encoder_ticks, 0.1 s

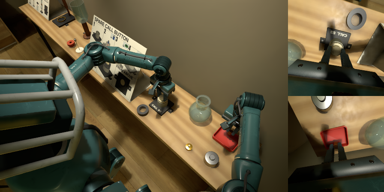R joints 90 35 -87 65 -91 92 -153, 584 -256 77, 0 0 -100, -6 100 0, 13. L joints 90 22 -89 85 90 -91 67, 499 68 71, 0 0 -100, -6 100 0, 30. Torso joints 258. Base. Camera 130 -321 817, 33 49 -81, 76 -64 -8
3071,2446,1054,2790,1012,3098,303,13,3076,2298,1031,3017,3074,1017,2806,30,258,0,0,2048

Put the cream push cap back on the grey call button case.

3071,2446,1054,2789,1012,3098,303,8,3074,2298,1030,3020,3072,1019,2809,45,258,0,0,2048
